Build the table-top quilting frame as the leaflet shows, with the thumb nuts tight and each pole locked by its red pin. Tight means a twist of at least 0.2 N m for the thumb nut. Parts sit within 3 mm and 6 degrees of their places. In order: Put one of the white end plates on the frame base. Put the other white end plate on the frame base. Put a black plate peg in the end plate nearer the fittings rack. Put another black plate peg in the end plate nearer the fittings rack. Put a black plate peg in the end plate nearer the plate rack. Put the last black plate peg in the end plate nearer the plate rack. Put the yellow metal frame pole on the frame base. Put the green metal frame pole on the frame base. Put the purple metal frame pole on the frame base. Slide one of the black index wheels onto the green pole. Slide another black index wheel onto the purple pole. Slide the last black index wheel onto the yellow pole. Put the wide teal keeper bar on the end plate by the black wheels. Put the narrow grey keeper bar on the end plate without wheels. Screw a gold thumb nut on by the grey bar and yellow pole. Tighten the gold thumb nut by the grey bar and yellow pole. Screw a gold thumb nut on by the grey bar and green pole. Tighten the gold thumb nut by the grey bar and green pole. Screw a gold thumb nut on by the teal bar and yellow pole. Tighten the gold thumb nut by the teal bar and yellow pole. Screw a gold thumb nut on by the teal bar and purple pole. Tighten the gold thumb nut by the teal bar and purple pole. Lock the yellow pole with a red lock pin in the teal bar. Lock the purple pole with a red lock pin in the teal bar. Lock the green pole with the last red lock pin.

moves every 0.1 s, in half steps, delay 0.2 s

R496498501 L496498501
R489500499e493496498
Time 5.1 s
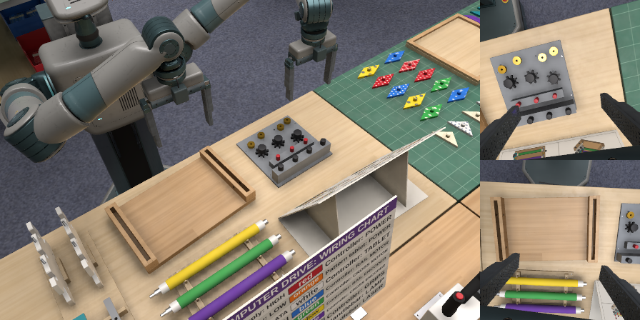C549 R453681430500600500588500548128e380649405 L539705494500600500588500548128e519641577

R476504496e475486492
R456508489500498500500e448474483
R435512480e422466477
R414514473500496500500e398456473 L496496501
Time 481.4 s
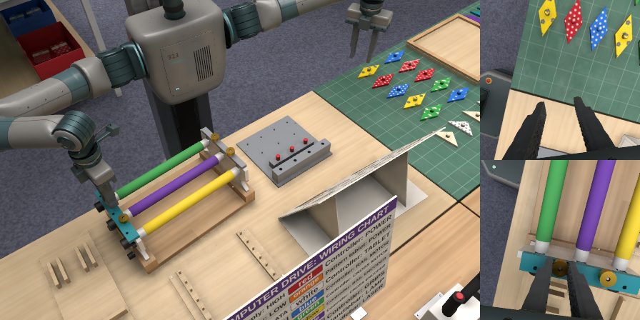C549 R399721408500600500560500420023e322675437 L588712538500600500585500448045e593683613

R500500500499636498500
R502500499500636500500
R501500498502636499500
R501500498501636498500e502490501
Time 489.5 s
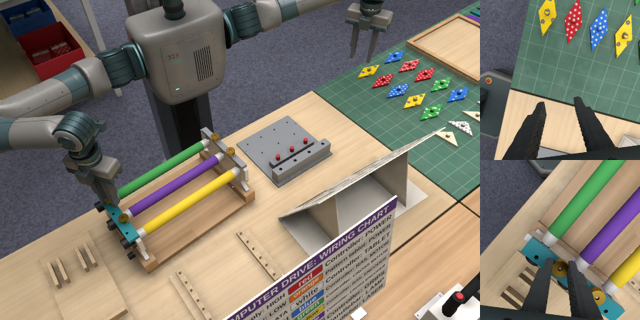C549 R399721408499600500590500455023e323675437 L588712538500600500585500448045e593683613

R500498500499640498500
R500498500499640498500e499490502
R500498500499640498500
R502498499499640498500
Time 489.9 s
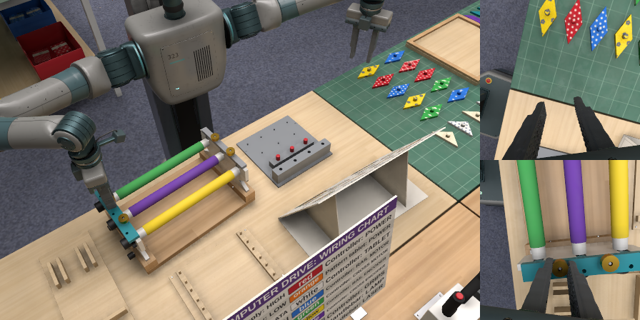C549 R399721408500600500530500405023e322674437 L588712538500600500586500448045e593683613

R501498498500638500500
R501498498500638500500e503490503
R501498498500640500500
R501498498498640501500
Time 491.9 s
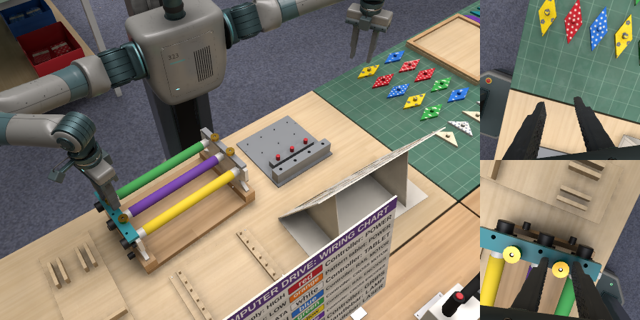C549 R399721408500600500426500568035e322670439 L588712538500600500586500448045e593683613

R499498502
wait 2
R499486502
R498472501
R501456502
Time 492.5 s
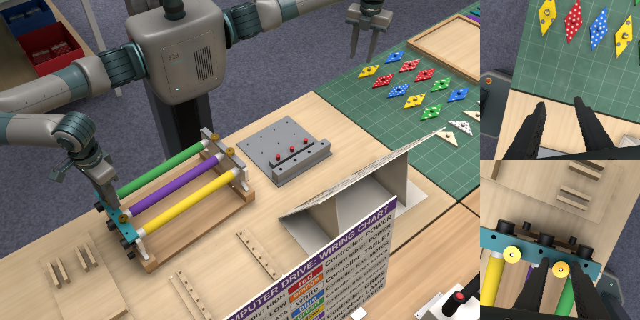C549 R399721408500600500426500568035e322669439 L588712538500600500586500448045e593683613

R503450503500498500500
R512452507500496500500
R522460513500492500500
R541474524500484500500
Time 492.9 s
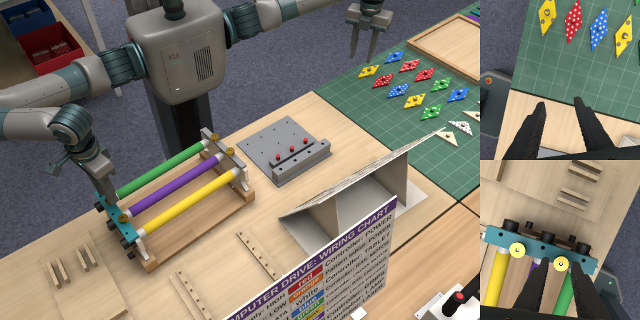C549 R400714408500600500426500567035e323667439 L588712538500600500586500448045e593683613

R565484535500474500500
R587494548500466500500e559464472
R601498554500460500500
R609502561499458498500
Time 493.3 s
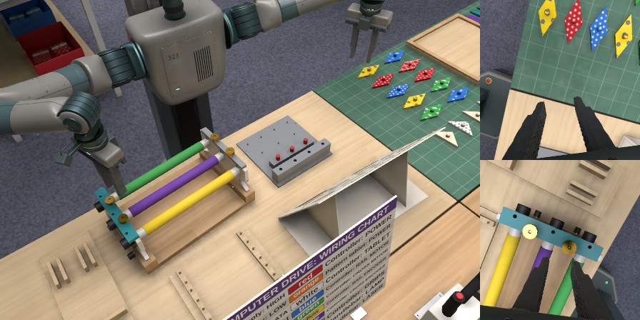C549 R407710412500600500420500559035e327664436 L588712538500600500586500448045e593683613

R611502562499458498500
R614500563501458498500e597462467
R614498563502458499500
R616498563502456499500
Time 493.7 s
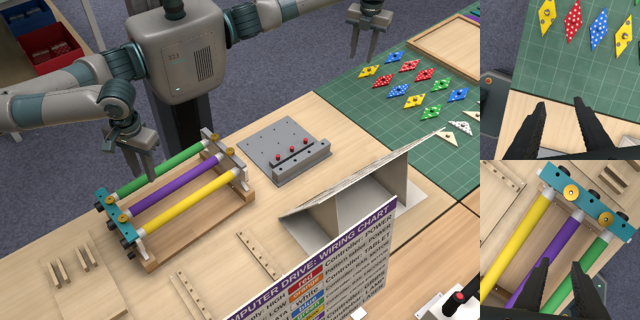C549 R426710422500600499408500539035e340657431 L588712538500600500586500448045e593683613

R615500561499456498500
R616498559499456498500
R616496557501458498500e620476483
R616496557501458498500
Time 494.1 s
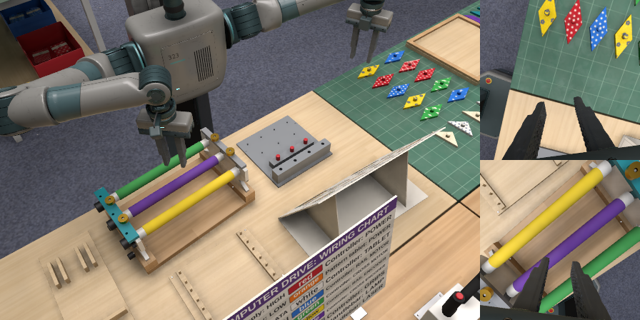C549 R445710432499600500401499515035e359651426 L588712538500600500586500448045e593683613

R616498557501458498500
R614500557499458498500
R612502558499458498500
R611502560499456498500
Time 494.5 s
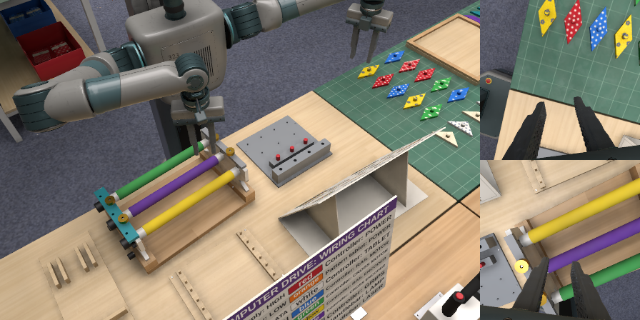C549 R465710441500600500401500490035e379647424 L588712538500600500586500448045e593683613

R609500563499456498500
R611502562499458498500e625498521
R614502557499458498500
R611504554501458498500
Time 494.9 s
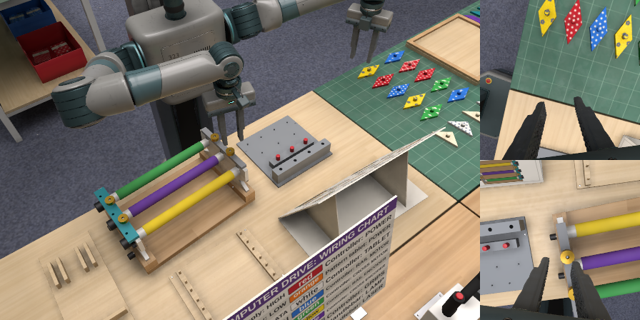C549 R484710451499600500406499466035e400646425 L588712538500600500586500448045e593683613

R604508551502460499500
R588520545499470498500
R572536539499478498500
R556556533
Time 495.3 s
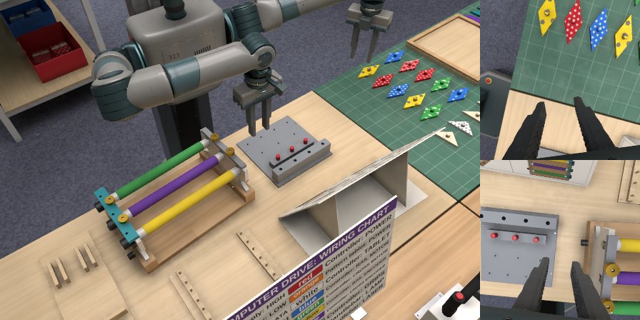C549 R502711460499600500417499445035e421647430 L589712538500600500586500448045e593683613

R543570530
R531574523
R521572515
R510570508
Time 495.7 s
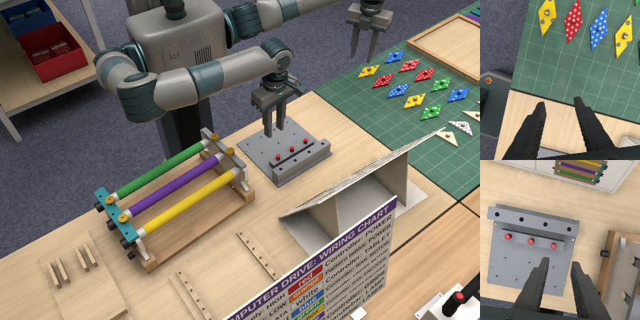C549 R512721465500600500421500439035e433652433 L588712538500600500586500448045e593683613

R501568504
R499566502
R497562503
R499550502
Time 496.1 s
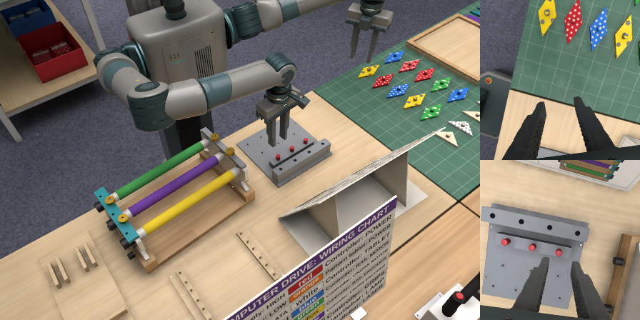C549 R514733467500600500421500439035e437658432 L588712538500600500586500448045e593683613

R498536501
R498520501
hold
hold
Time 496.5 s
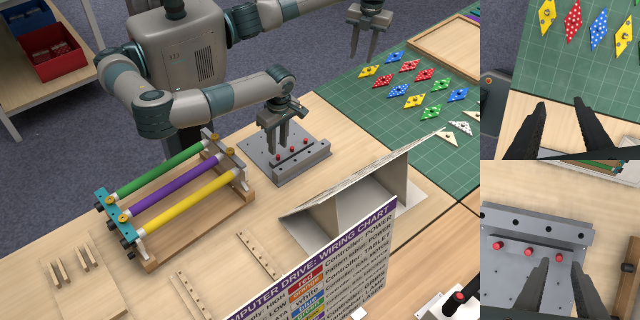C549 R514741467500600500421500439035e438663431 L588712538500600500586500448045e593683613

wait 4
R496496499
hold
hold
R498498501
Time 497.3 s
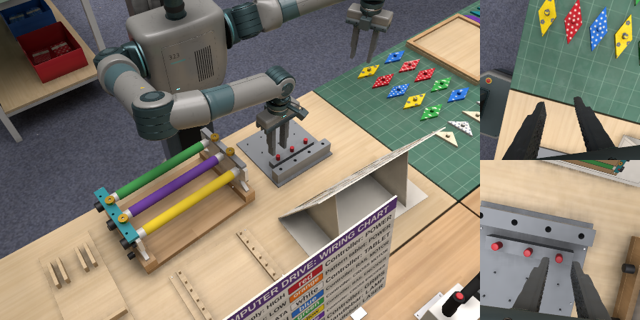C549 R514742467500600500421500439035e438664430 L588712538500600500586500448045e593683613

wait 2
R499508502500500500497
R499518502500500500493
R499528502
R501532502
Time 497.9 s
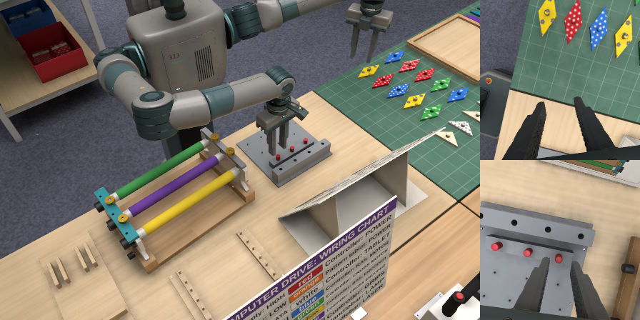C549 R514742467500600500421500439032e438664430 L588712538500600500586500448045e593683613

R501530502
R499526502
R499522502
R496522501500500500503
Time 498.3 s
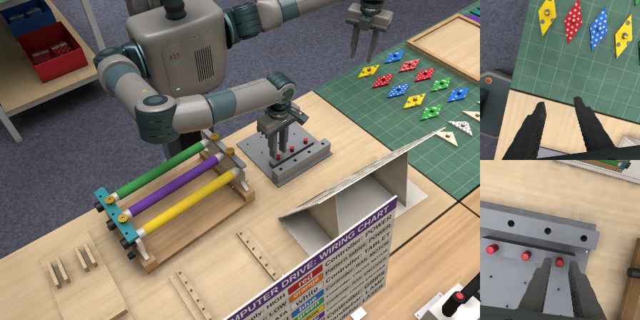C549 R515747467500600500421500439028e439667430 L588712538500600500586500448045e593683613

R498520501
R498518501500500500495
R498512501
hold
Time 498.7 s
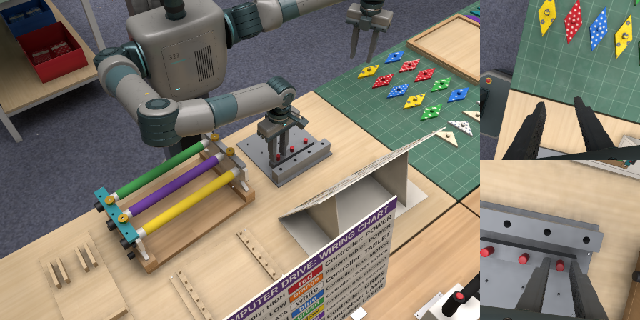C549 R515751467500600500421500439031e440669430 L588712538500600500586500448045e593683613

hold
hold
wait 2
R496498501499500498474
hold
